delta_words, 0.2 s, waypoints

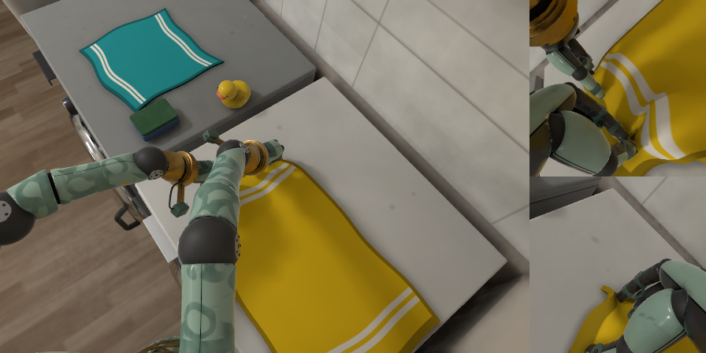R 39 696 371, -5 100 7, 82 0 58, 33, tips 12 9 104, 13 72 105, 5 37 62. L -57 698 302, 10 99 -12, -81 1 -58, 0, tips 15 -34 102, 15 -46 102, 5 -38 53. Camera 710, 5 90 44, 100 -6 0

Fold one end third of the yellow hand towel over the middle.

R down 5 tipaway 0 close 5t500503500i500494500m500500500 L right 1 down 4 tipaway 0t502473485i505524486m500500500
